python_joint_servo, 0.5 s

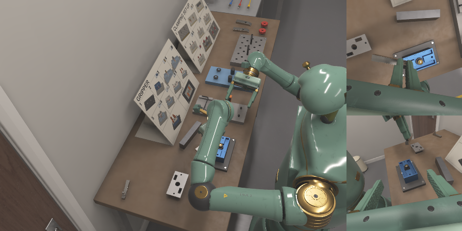R joints 8 40 19 124 -105 107 -82, 369 -234 176, 17 91 -38, 98 -18 1, 90. L joints 90 14 -74 107 -147 121 16, 439 -18 173, 22 -14 -97, -54 -84 0, 7. Torso joints 329. Base. Camera 244 732 1219, 27 -59 -76, -94 -33 -7
right.servo_j([0.134, 0.692, 0.332, 2.169, -1.831, 1.860, -1.427])
right.gripper.move(0.090)
left.servo_j([1.572, 0.244, -1.292, 1.873, -2.565, 2.110, 0.272])
left.gripper.move(0.007)
torso.move(0.329)
base.move(0.000, 0.000, 0.000)

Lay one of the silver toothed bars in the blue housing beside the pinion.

right.servo_j([0.138, 0.692, 0.333, 2.172, -1.830, 1.860, -1.422])
left.servo_j([1.671, -0.036, -1.549, 1.684, -2.524, 1.990, 1.013])
left.gripper.move(0.000)
torso.move(0.328)
